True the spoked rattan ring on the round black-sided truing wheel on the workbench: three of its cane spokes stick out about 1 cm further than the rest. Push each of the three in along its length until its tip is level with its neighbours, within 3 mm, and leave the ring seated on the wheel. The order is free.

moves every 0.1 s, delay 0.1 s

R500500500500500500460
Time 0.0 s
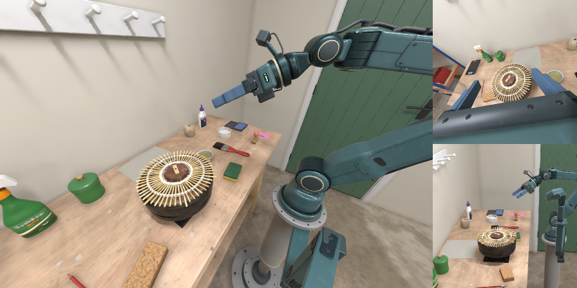C534 R503532345414549513527522594110

R498501499500500500460
R495503496499500499460
R492504494
R491505494499500498500
R491505494499501498460
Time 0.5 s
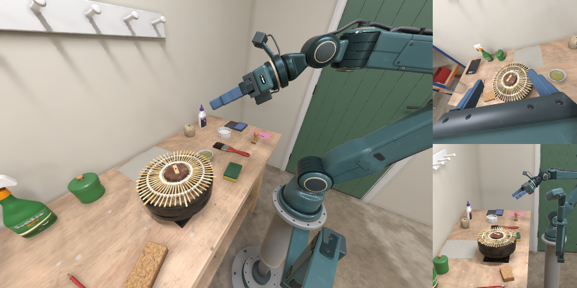C534 R500534343415551513527522594074

R491505493498501498460
R486508490498500498460
R480511487497500496460
R477513483497500495460
R475514481497501495460
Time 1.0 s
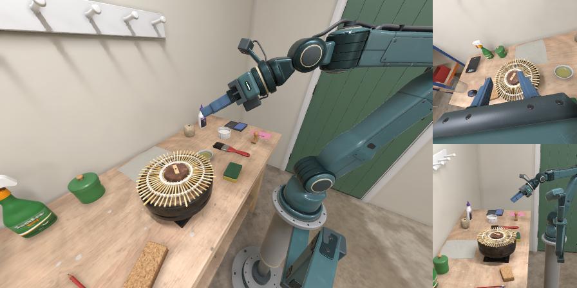C534 R492538337418556511529525592032

R468518476496501494468
R460523471495501493500
R457526469494501492500
R457527469493501492500
R457528469493500492500
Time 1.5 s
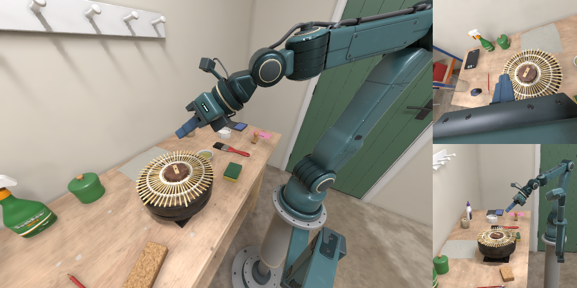C534 R473550323426567507535529589000

R458529469494500492500
R459530470494501492500
R460533470494501492500
R463536472494501492500
R467537474494500492500
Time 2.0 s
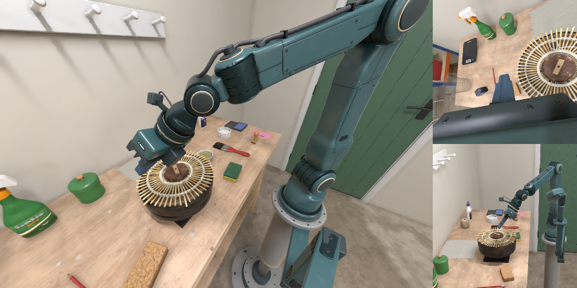C534 R453566308436577501540532586000

R475533481495500494500
R484527488496500496500
R492516494
R497507498499500499500
hold
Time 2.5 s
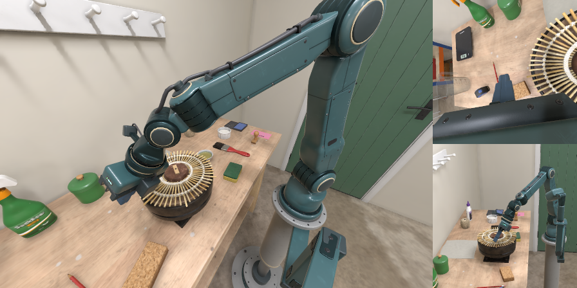C534 R445577302442581497543534584000

hold
hold
R501516500
R502532500
R504541502
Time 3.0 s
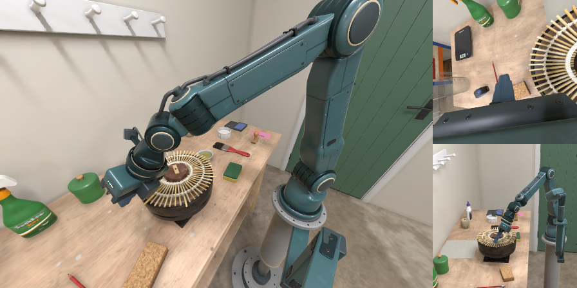C534 R446583302442582497543534584000

R504536505
R506523510
R507509513500501500500
R508500515
R507499514
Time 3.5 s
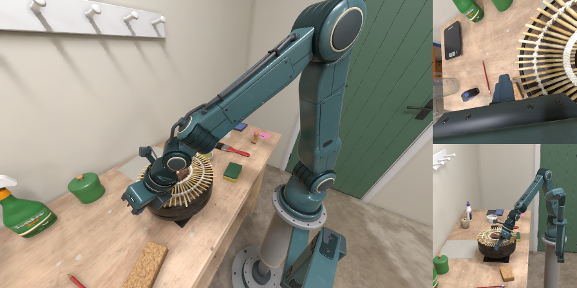C534 R449593307442581497543534583000

R506500512
R505500510500500500500
R503500506
hold
hold
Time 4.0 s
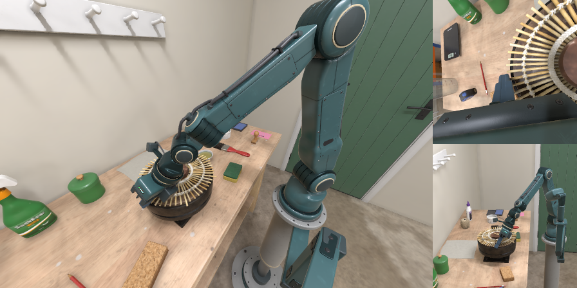C534 R450593310442581496543535584000

hold
R496500493
R494500483500501499500
R501500475496504499500
R514500475493508500500
R528501478490511500500
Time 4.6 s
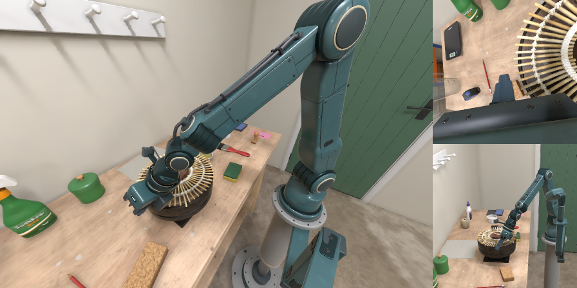C534 R451593302442581496548538579000

R536501484489512499500
R540501490488513498500
R541501495488513499500
R541502501488513499500
R540502506488512499500
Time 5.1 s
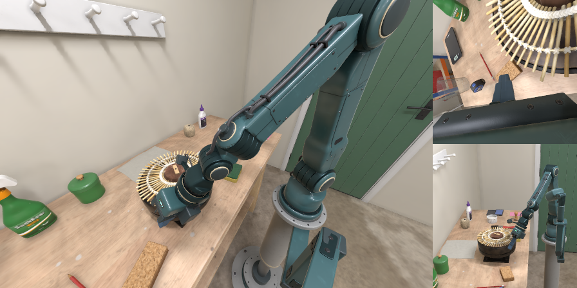C534 R471594298442581492563551558000

R534502510489511498500
R526502513491509499500
R512501515495505499500
R501501516
R494500515
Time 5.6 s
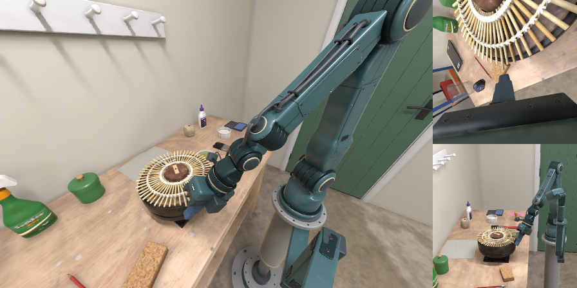C534 R481594304442581489571557543000

R493500514
R494500512
R495500511
R497500507
hold
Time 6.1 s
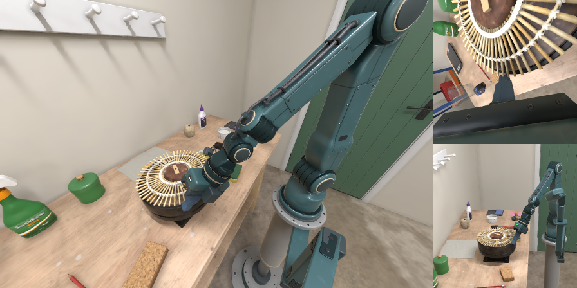C534 R479594309443581488571556543000

hold
R502500494
R507498486501502500500
R512490488502505497500
R515482500504510494500
R520479511505513492500
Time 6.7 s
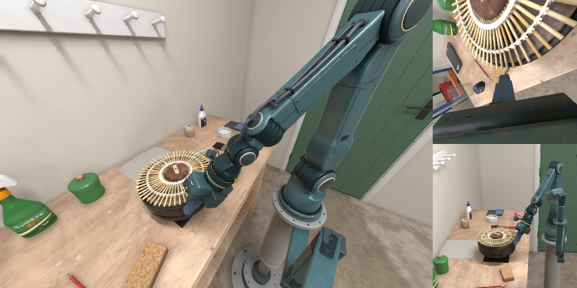C534 R482592306444582493574554540000

R526483516505514492500
R528490521505515492500
R527494524505516492500
R524498526505516492500
R522501527505516493500
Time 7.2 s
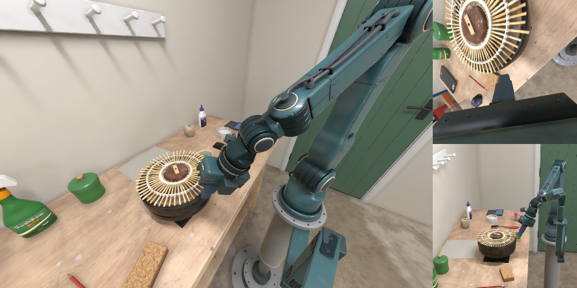C534 R495585315456589513589540523000

R520505529505516493500
R518508530504517494500
R515512529504517495500
R512515527505516495500
R509518521505515495500
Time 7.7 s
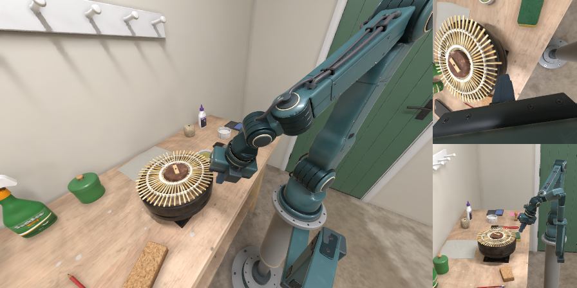C534 R504589329472591530595530499000

R506518514504513496500
R497512507
R489505503
R484500502500500500500
R485500502
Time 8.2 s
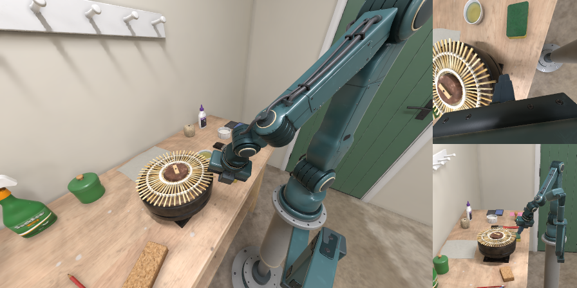C534 R503595335481591537596526487000

R487500502
R489500501
R492500501
R495500500500500501500
R496500500
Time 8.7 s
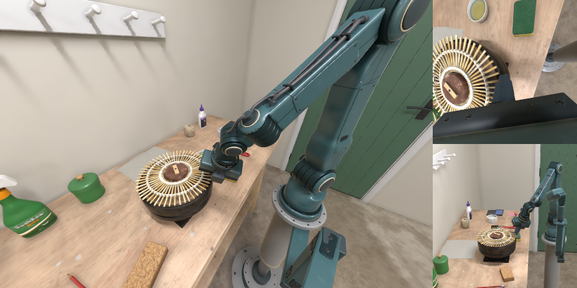C534 R498595336482591537596525486000

hold
hold
R506500499
R516498498
R521485497
R517470497
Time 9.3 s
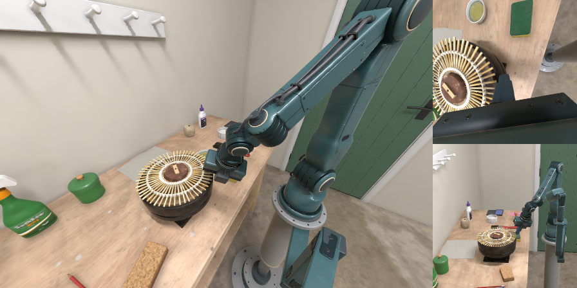C534 R503593335481591537596526487000

R509463498
R505466500
R501479500
hold
hold
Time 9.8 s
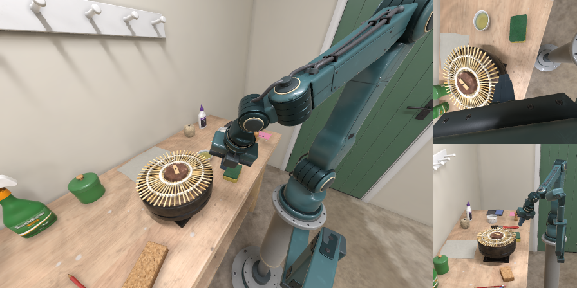C534 R506580334481591537596526487000

hold
R499488500499498504540
R498475500497496509540
R496461499496494513540
R495454498495493516540
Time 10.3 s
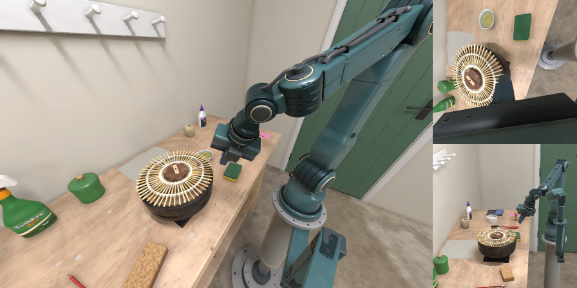C534 R505571334470589533593535490008

R495449498495492517540
R496450498495492517540
R497458498496493514540
R498469499497495511540
R498484500498497506522
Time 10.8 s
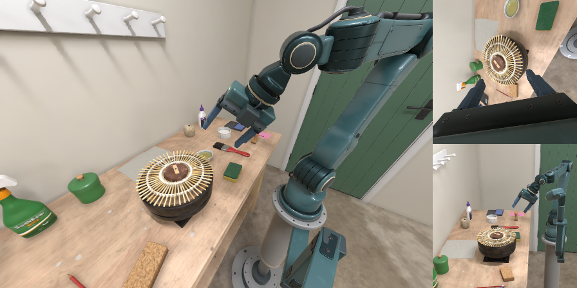C534 R503549333444580521582557497109

R499494500
hold
hold
hold
hold
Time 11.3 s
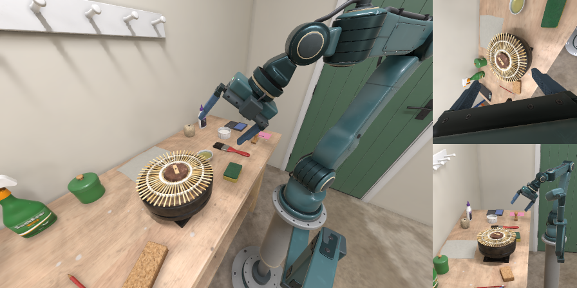C534 R503548333443580520581559497110

hold
hold
hold
hold
hold
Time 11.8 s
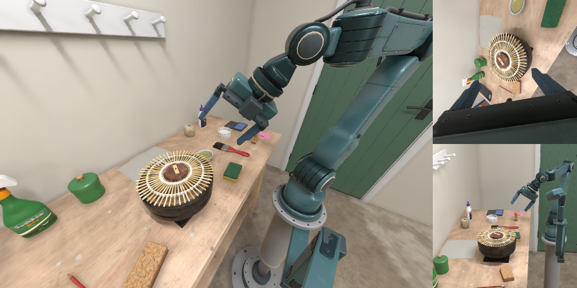C534 R503548333443580520581559497110

done
